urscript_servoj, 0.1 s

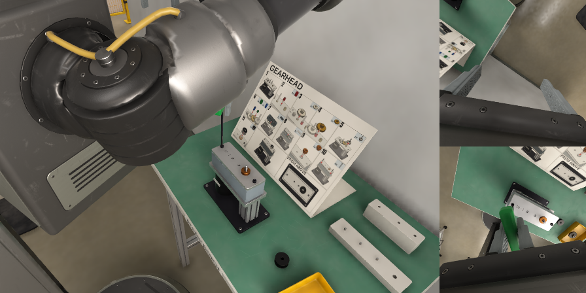R joints 108 20 -111 124 -69 6 -4, 422 -139 1114, 0 0 -100, 28 -96 0, 17. L joints 118 18 -110 81 -84 27 150, 582 188 1256, 0 0 -100, 0 100 0, 110. Torso joints 895. Base. Camera -92 -473 1554, 61 41 -68, 55 -83 0
servoj([1.8770, 0.3458, -1.9353, 2.1643, -1.1957, 0.1013, -0.0701]) # right
rq_move(215) # right
servoj([2.0515, 0.3167, -1.9168, 1.4151, -1.4634, 0.4778, 2.6152]) # left
rq_move(0) # left
set_torso([0.895])
set_base([0.000, 0.000, 0.0000])

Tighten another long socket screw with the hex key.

servoj([1.8740, 0.3457, -1.9367, 2.1639, -1.1951, 0.0973, -0.0708]) # right
rq_move(255) # right
set_base([0.000, 0.000, 0.0001])
